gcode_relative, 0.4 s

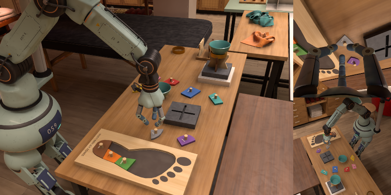R 532 33 929, 0 0 -100, 85 53 0, 28, tips 0 -22 146, 19 11 147, -19 11 147. Base. Camera 779 -671 1570, -29 76 -58, 95 30 -7

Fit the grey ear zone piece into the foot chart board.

G91 G1 X4.7 Y4.4 Z-20.8 A-0.1 B0.2 C1.5 S28.4
